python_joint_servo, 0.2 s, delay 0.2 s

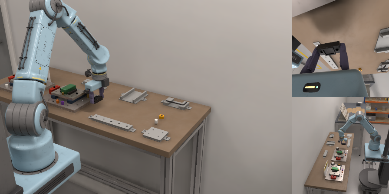R joints -24 34 -26 115 13 42 66, 513 40 65, 0 0 -100, 100 -7 0, 53. Torso joints 529. Base. Camera -611 -850 743, 78 45 -43, 50 -87 0
arm.servo_j([-0.425, 0.594, -0.448, 2.008, 0.232, 0.736, 1.145])
arm.gripper.move(0.053)
torso.move(0.529)
base.move(0.000, 0.000, 0.000)

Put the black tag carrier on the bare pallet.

arm.servo_j([-0.573, 0.617, -0.440, 1.979, 0.234, 0.743, 1.255])
arm.gripper.move(0.044)
